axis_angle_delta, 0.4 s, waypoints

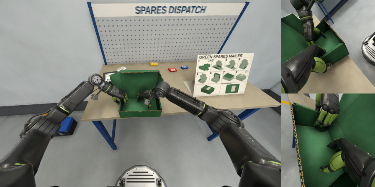R 514 -21 17, 1 0 -100, 67 74 1, 80, tips 15 0 124, 21 94 125, 3 97 125, -13 95 122, -27 95 107. L 496 130 36, 0 -4 -100, -1 100 -4, 6, tips 15 -39 123, 21 -60 125, 4 -60 126, -11 -60 121, -27 -60 109. Base. Head 0 45. Camera 103 1 533, 71 0 -71, 0 -100 0

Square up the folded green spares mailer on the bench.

right position: -0.1 -0.3 -0.8; rotation: -0.35 0.62 -0.71 1.1; gripper: 8.0; thumb: 0.2 -0.2 0.0; index: 0.0 0.0 0.0; middle: 0.0 -0.3 0.1; ring: 0.0 0.0 0.0; little: 0.0 -0.1 0.0
left position: 0.0 -0.1 0.0; rotation: 0.15 0.08 0.98 0.2; gripper: 2.9; thumb: 0.0 1.4 0.0; index: 0.0 -1.0 0.0; middle: 0.0 -0.9 -0.1; ring: -0.1 -1.0 0.1; little: 0.0 -0.9 0.0
base: 0.0 0.0 0.0
head: -0.8 0.2
